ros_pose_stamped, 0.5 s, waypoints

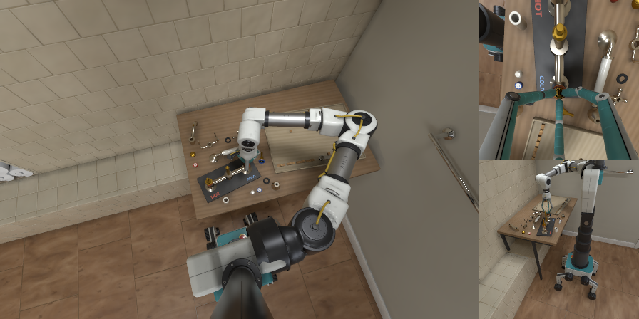R 394 -164 871, 0 0 -100, 94 -35 0, 12, tips 0 -13 199, 11 6 199, -11 6 199. Base. Camera 56 -25 1865, 34 -10 -93, -30 -95 0
pose: {position: {x: 0.3944, y: -0.1643, z: 0.8707}, orientation: {x: 0.823, y: 0.568, z: 0.001, w: 0.002}}
gripper: {position: 0.0125}
thumb: {thumb_x: 0.0000, thumb_y: -0.0127, thumb_z: 0.1992}
index: {index_x: 0.0110, index_y: 0.0063, index_z: 0.1990}
middle: {middle_x: -0.0108, middle_y: 0.0064, middle_z: 0.1991}
base: {forward: 0.0000, left: 0.0000, turn_left: 0.000}

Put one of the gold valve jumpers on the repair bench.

pose: {position: {x: 0.3941, y: -0.1641, z: 0.8618}, orientation: {x: 0.823, y: 0.569, z: 0.001, w: 0.002}}
gripper: {position: 0.0126}
thumb: {thumb_x: 0.0000, thumb_y: -0.0121, thumb_z: 0.1988}
index: {index_x: 0.0104, index_y: 0.0058, index_z: 0.1987}
middle: {middle_x: -0.0110, middle_y: 0.0067, middle_z: 0.1992}
base: {forward: 0.0003, left: 0.0000, turn_left: 0.001}
